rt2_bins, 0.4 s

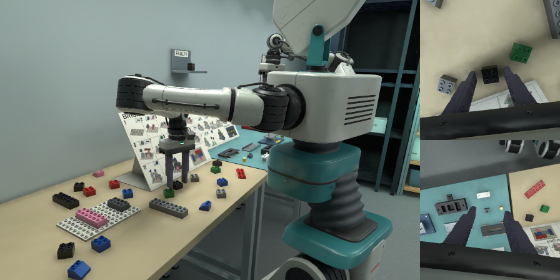R 430 -260 293, 0 0 -100, 0 100 0, 57. L 432 234 24, 0 0 -100, -8 100 0, 56. Base. Camera -365 770 438, 73 -63 -25, -64 -76 4

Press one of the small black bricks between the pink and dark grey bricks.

0 128 128 128 128 128 128 142 128 128 125 129 127 128 222 128 128 128
